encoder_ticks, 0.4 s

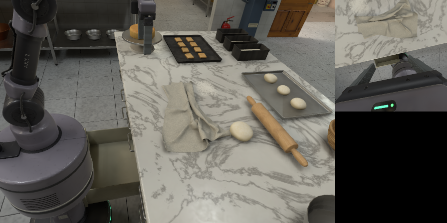R joints 82 14 60 -49 133 -41, 90 -411 1213, 1 0 -100, -100 1 -1, 110. Torso joints 28. Camera -628 -283 1533, 72 -24 -65, -25 -97 9
2980,2208,2734,1491,3566,1584,110,28

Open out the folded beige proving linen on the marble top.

2964,2226,2735,1506,3542,1616,110,28
